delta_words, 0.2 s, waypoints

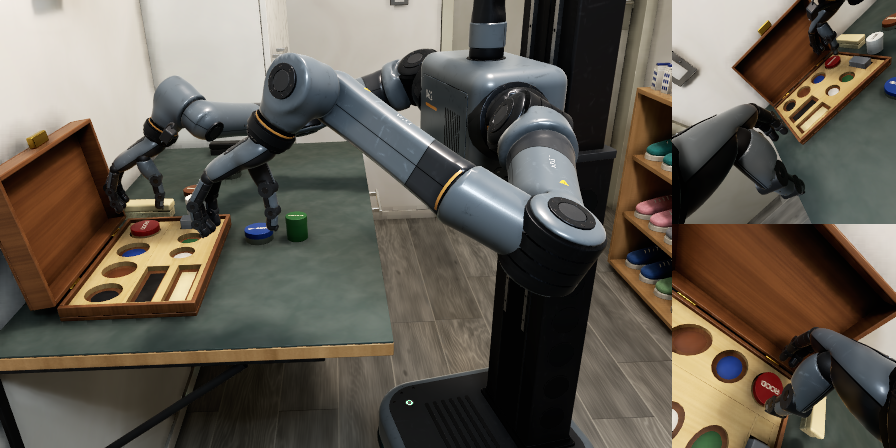R -405 412 1047, 0 100 0, -100 0 -1, 60, tips 17 8 124, 27 85 125, 6 85 125, -16 85 121. L -151 333 759, 0 100 0, 99 0 -14, 72, tips 17 -2 124, 28 -91 125, 6 -91 125, -17 -91 121. Base. Camera 1296, -2 41 91, 100 4 0

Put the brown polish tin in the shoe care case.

R right 6 up 1 away 10 open 6t500496500i501504500m500504500r500504500 Lt500501499i500500500m500500500r500500500 B500500500
